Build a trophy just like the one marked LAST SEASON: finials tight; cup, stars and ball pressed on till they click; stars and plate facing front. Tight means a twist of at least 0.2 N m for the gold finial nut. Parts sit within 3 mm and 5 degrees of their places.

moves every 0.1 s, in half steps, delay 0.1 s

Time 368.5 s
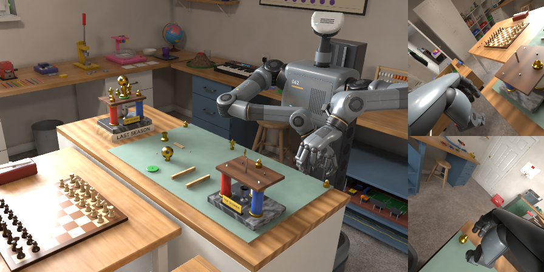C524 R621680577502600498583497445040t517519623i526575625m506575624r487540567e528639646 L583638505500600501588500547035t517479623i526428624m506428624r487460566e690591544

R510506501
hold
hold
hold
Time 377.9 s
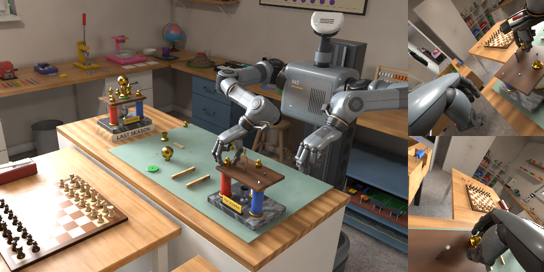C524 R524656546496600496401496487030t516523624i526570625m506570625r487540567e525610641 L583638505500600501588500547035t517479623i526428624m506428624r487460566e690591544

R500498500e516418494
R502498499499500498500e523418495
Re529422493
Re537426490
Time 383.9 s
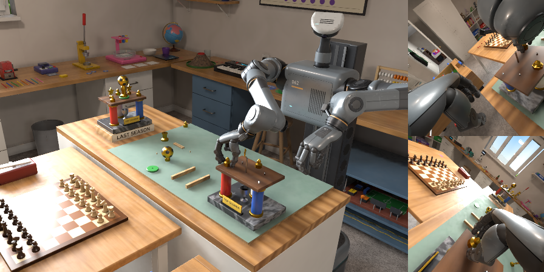C524 R523656547497600502421497562030t517523624i526570625m506570625r487540566e552596621 L583638505500600501588500547035t517479623i526428624m506428624r487460566e690591544

R500500500500432500500e441436549
R499498503500418500500
R499498503499410498500
R500500500499402498500e437456575
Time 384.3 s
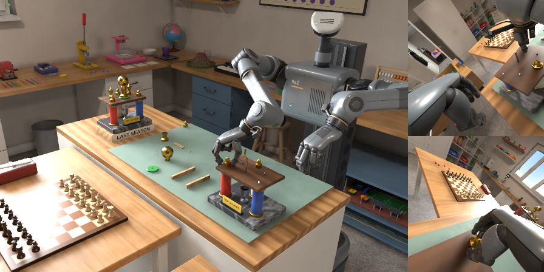C524 R523657547496600501400496507030t517523624i526570625m506570625r487540567e538584633 L583638505500600501588500547035t517479623i526428624m506428624r487460566e690591544

R500500500499400498500
R498500501499402498500
R498498501499402498500e449492572
R498500501499402498500
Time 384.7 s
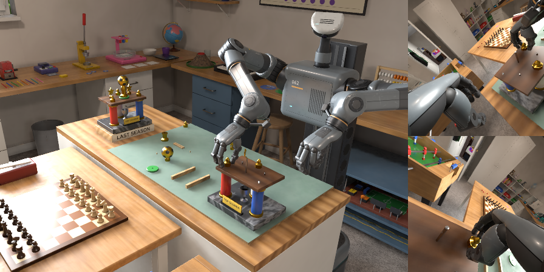C524 R523657546497600499417497444030t517523624i526570625m506570625r487540567e529580646 L583638505500600501588500547035t517479623i526428624m506428624r487460566e690591544

R500500500499402498500
R497500499499410498500e478506539
R496500498497422499500e493496519
R498498497497432499500
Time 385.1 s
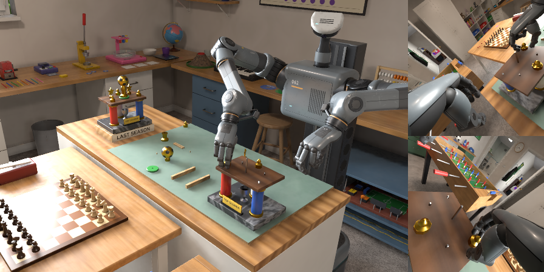C524 R523657547498600498474498403030t517523624i526570625m506570625r487540567e521580657 L583638505500600501588500547035t517479623i526428624m506428624r487460566e690591544

R498498497500436500500e475552509
R499498498500434500500e466590506
R496502501500432500500e474602498
R496500501500424500500e491610472
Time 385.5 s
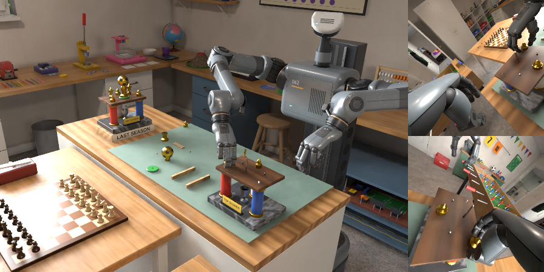C524 R523656546500600497524497403030t517523624i526570625m506570625r487540567e517590659 L583638505500600501588500547035t517479623i526428624m506428624r487460566e690591544

R498500501503412501500
R498502501503412501500t500506500i500495500m500495500
R503500498500422500500
R501498497500430500500t500506500i499495500m500495500e565518409
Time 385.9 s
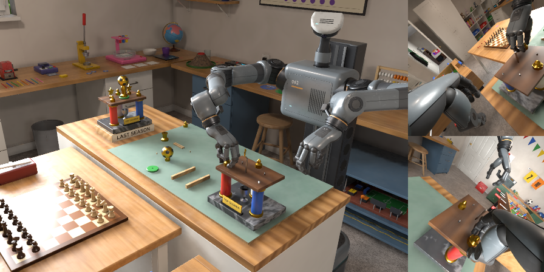C524 R523656546502600498581497441023t517527624i525567625m506566625r487540567e522609645 L583638505500600501588500547035t517479623i526428624m506428624r487460566e690591544

R500500500501448502500t500502500i499494500m500495500
R504504502503476501500t500500499i500499500m500495500e537506461
Rm500495500
Rm500497500
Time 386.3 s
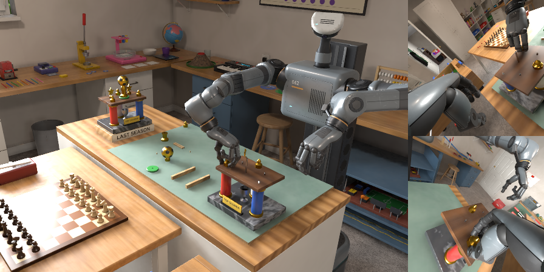C524 R523657546503600499592497461021t517526624i525566625m506561625r487540567e530611635 L583638505500600501588500547035t517479623i526428624m506428624r487460566e690591544

R498500501501514502500t501509498i499494498m500498498r500500499
R498500501501542502500t501515497i499490498m500495497r500500497
R497500502501560502500t502521495i499488497m500492496
R498500504500572500500r500500497
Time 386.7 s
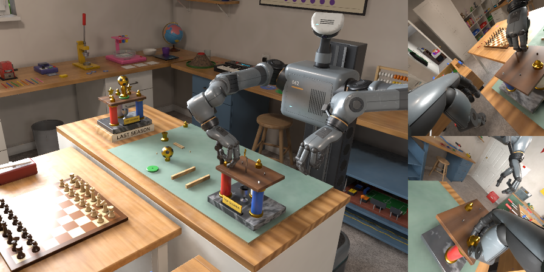C524 R523657546501600499582498443017t516529623i525565625m506560624r487541565e525612641 L583638505500600501588500547035t517479623i526428624m506428624r487460566e690591544

R499500503500584500500t503518495r500500497
R499502503498590501500r500500497
R499502503498588501500r500500497
R498502501498584501500
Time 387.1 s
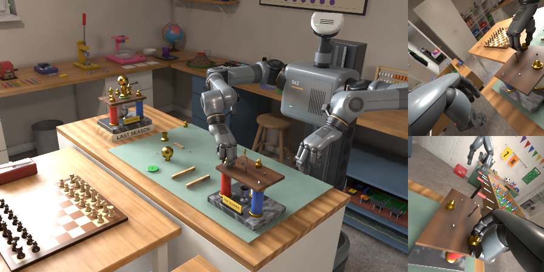C524 R523656546500600498533498406016t516530623i525565625m506560624r487541561e515612658 L583638505500600501588500547035t517479623i526428624m506428624r487460566e690591544

R498502501498584501500t504517495i499487496r500501497
R498502501498586501500e500486500
R498502501500592500500
R498502501500596500500r500501498
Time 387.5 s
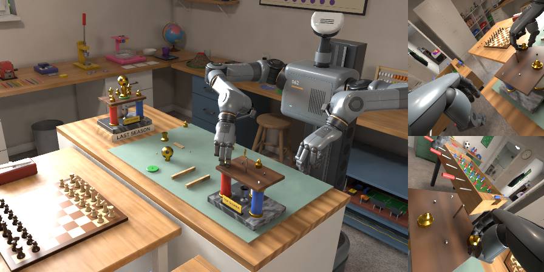C524 R523656547499600498461498408016t517530624i525565625m506559624r487542558e514607661 L583638505500600501588500547035t517479623i526428624m506428624r487460566e690591544

R497502499499598503500
R497502499499600503500e534498432
R496502498499602503500 Le501498502
R496502498501602502500
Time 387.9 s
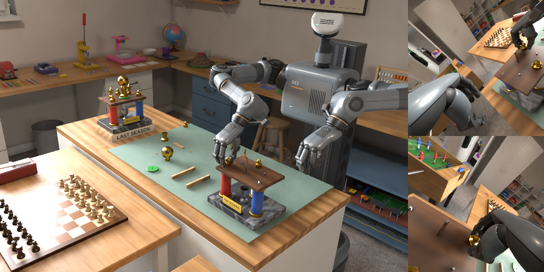C524 R523657547498600498413497451016t517529624i525564625m506558623r486542556e518608651 L583638505500600501588500547035t517479623i526428624m506428624r487460566e690591544

R496500498501600502500t503519494i499489497m500496498
R496502498501600502500e575502417
R496502498503594501500e585474422 Le501496502
R499502498503588501500e594464425
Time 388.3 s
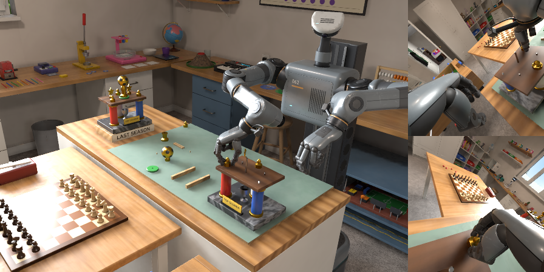C524 R523657547498600501405498532016t515528624i525563625m506559623r486542556e536606630 L583638505500600501588500547035t517479623i526428624m506428624r487460566e690590545

R497500499501572502500t503512497i500494498m500497499e588476441
R496500498501538502500t501502500i500499500m500499500
Rt500499500i500501500m500501500e524492489
Rt501498500i500501500
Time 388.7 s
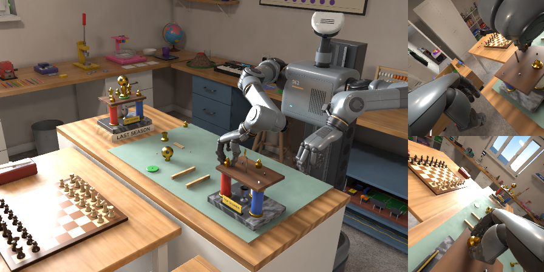C524 R523657547497600502421497562018t514527624i525564625m506560624r486542556e547603622 L583638505500600501588500547035t517479623i526428624m506428624r487460566e690590545

R497500499t501498500i500502500m500502500
R499498498500500500500t501499500i500503500m500503500
Rt501496500i501506500m500509500r500499503
Rt502497500r500498506
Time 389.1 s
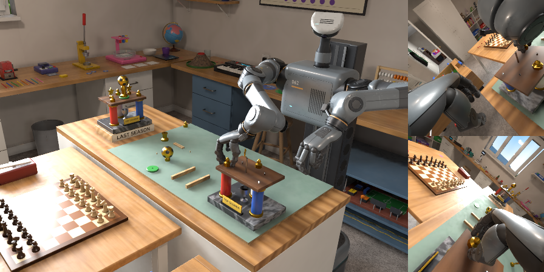C524 R523657547497600502421497562026t515523624i525567625m506564624r487542557e548602622 L583638505500600501588500547035t517479623i526428624m506428624r487460566e690590545

Rt502499500r500498507
Rt501502500m500502501r500499506
Rr500500504
Rr500500503
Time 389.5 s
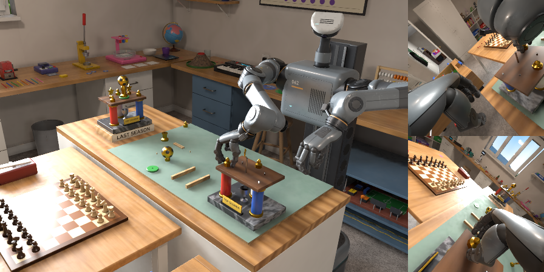C524 R523656547497600502421497562031t517522624i526570625m506570624r487540564e548602622 L583638505500600501588500547035t517479623i526428624m506428624r487460566e690590545

hold
hold
R500500500500466500500
R500500500500432500500
R498500504500416500500
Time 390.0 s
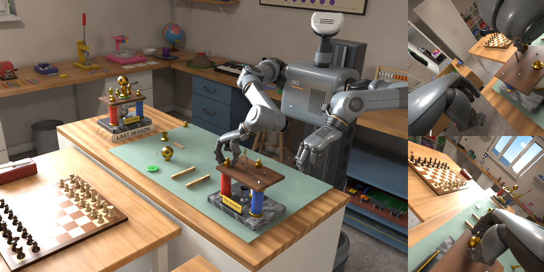C524 R523657546496600502412496546031t517523624i526570625m506570625r487540567e540599627 L583638504500600501588500547035t517479623i526428624m506428624r487460566e690590545

R498500504499408498500e425464571
R500500500499406498500
R500500500500404500500
R500502500500404500500e445492577
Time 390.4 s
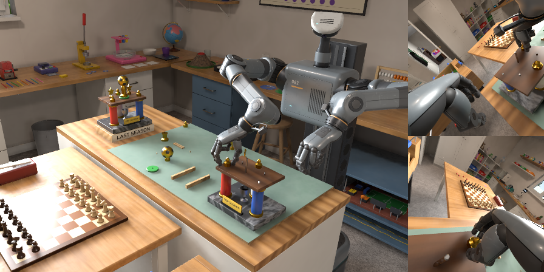C524 R523656546496600500401496488031t517523624i526570625m506570625r487540567e528594639 L583638505500600501588500547035t517479623i526428624m506428624r487460566e690590545

R498500501501404497500
R498500501501404497500e461500571
R499500498499404498500
R499500498499410498500
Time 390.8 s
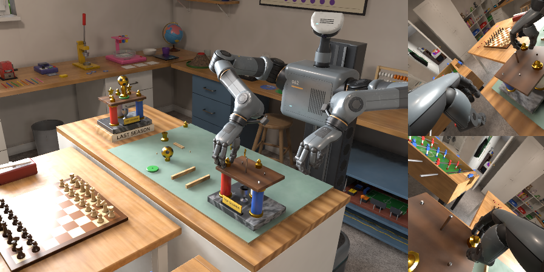C524 R523657547497600499435497424031t517523624i526570625m506570625r487540567e518593655 L583638505500600501588500547035t517479623i526428624m506428624r487460566e690590545

R497500499499418498500e490496528
R496498498499424498500
R498496497499428498500
R501498497499428498500e495544489
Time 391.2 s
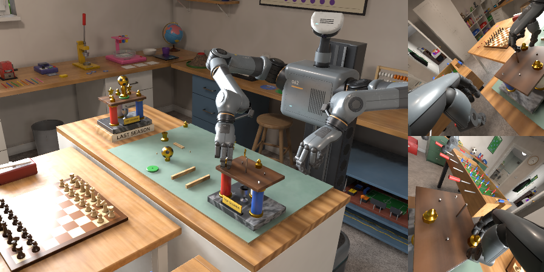C524 R523657547499600498494498400031t516523624i526570625m506570625r487540567e515593661 L583638505500600501588500547035t517479623i526428624m506428624r487460566e690590545

R501500497500424500500e498578475
R497502499502418499500e511584455
R497502502502412499500t500505500i499495500m500496500
R500500500500412500500t500506500i499493500m500495500
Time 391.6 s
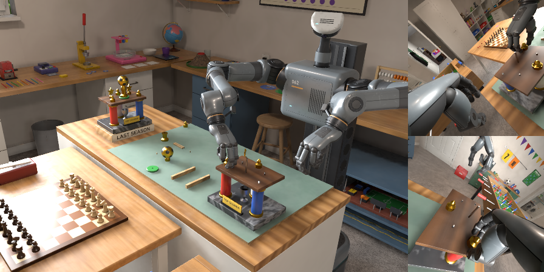C524 R523656546501600498550498413031t517523624i526570625m506570625r487540567e516607656 L583638505500600501588500547035t517479623i526428624m506428624r487460566e690590545

R502500499501418502500t500506500i499493500m500495500
R503500501501446502500t500505500i500499500m500494500
Rt500500499i500500499m500495500e523506470
Rt500501499m500494500
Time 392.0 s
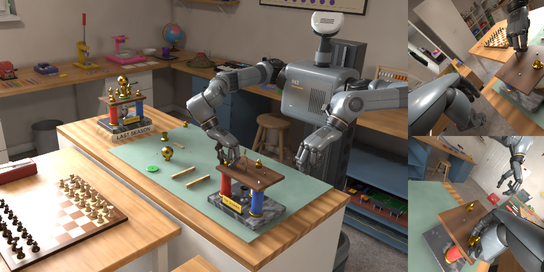C524 R523657546502600498589497454020t516527624i525566625m506562625r487540567e526610639 L583638504500600501588500547035t517479623i526428624m506428624r487460566e690590545

R498502501503504501500t501505499i500496499m500499499
R497500499503532501500t501512498i499493499m500496498r500500498
R498500501501564502500t502518496i499491498m500493496r500500497
R498500504498580501500t502520494i499490497m500492496r500500497
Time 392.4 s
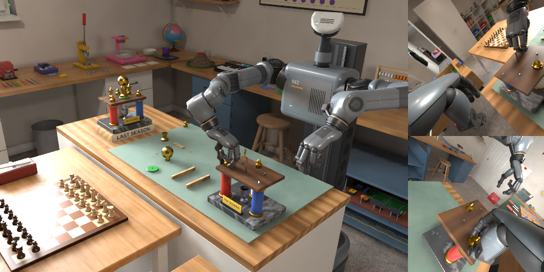C524 R523657546501600499580499440018t516528624i525565625m506560624r487540565e521611647 L583638504500600501588500547035t517479623i526428624m506428624r487460566e690590545

R499502503497588499500t503520494i499489497r500500497
R501502502500590500500r500500497
R501500502500584500500t503518494i499488496m500493497r500500497
R500502500498582501500r500500497e492468527
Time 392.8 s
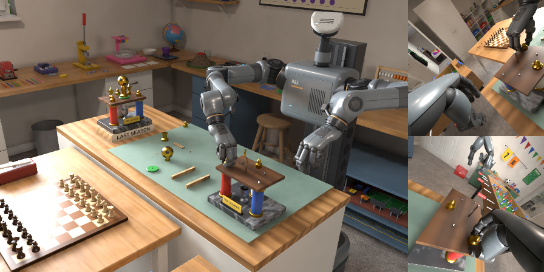C524 R523657546500600498526499404016t516530624i525565625m506560624r487540561e514607661 L583638505500600501588500547035t517479623i526428624m506428624r487460566e690590545

R500502500498584501500
R500500500498586501500i499489497r500501497
R500502500500590500500
R499502498501596502500
